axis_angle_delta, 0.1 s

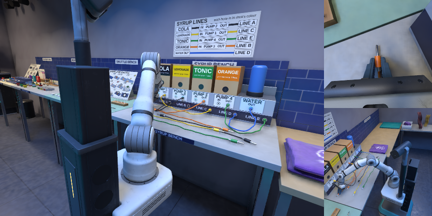R 554 475 17, 6 50 -86, 99 -13 -1, 14. Base. Camera -331 -458 348, 72 64 -27, 67 -74 4

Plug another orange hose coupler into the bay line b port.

position: 0.0 0.0 0.9; gripper: 0.0
base: 0.0 0.0 0.0
